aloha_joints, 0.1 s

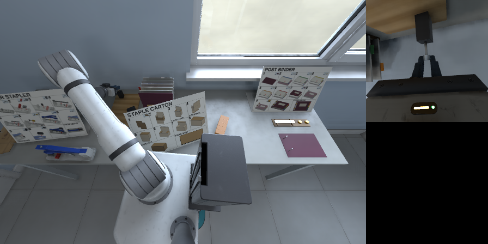R joints 43 59 89 -101 48 -36, 456 -592 109, -15 -85 -50, 98 -17 0, 14. Torso joints 556. Base. Head -85 58. Camera -70 81 793, 5 -53 -85, -100 -9 0
[0.752, 1.037, 1.559, -1.768, 0.835, -0.627, 0.13, 0.556, 0.000, 0.000, 0.000, -1.483, 1.011]

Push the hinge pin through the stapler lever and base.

[0.752, 1.014, 1.568, -1.756, 0.833, -0.646, 0.00, 0.556, 0.000, 0.000, 0.000, -1.482, 1.011]
